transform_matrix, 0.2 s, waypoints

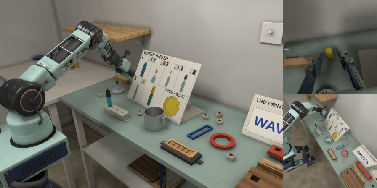R 796 295 84, 72 8 -69, 12 -99 0, 46. Base. Camera -188 -777 638, 63 65 -43, 70 -72 -7
matrix: 0.687 0.118 0.717 0.796 0.083 -0.993 0.085 0.295 0.722 0.001 -0.692 0.084; gripper: 0.046
base: 0.000 0.000 0.000

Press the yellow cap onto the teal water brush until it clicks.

matrix: 0.681 0.118 0.722 0.797 0.086 -0.993 0.082 0.295 0.727 0.006 -0.687 0.084
